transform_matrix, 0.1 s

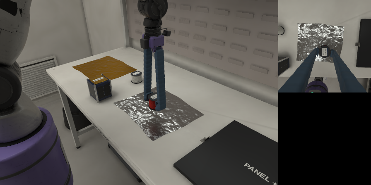R 571 -92 92, 0 0 -100, -10 -99 0, 72. Camera 64 -709 626, 48 70 -52, 80 -60 -6
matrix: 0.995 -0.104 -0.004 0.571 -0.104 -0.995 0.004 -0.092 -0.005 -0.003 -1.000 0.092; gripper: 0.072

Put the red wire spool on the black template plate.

matrix: 0.994 -0.105 -0.004 0.571 -0.105 -0.994 0.000 -0.135 -0.004 0.000 -1.000 0.094; gripper: 0.055
